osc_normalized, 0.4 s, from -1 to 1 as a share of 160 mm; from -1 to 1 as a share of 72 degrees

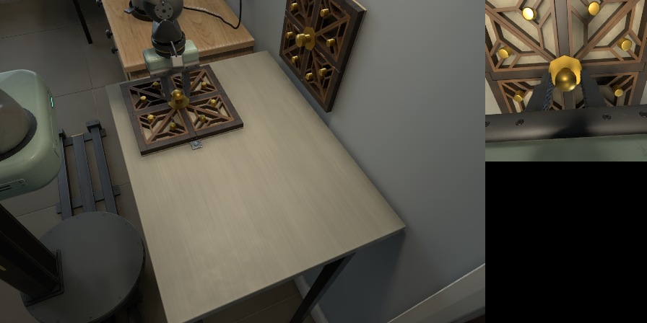R 425 19 869, 0 0 -100, -100 -2 0, 37. Camera 309 -608 1403, 27 56 -79, 92 -39 4

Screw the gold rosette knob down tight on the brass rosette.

[0.002, 0.001, 0.003, -0.001, -0.002, 0.632, 0.33]
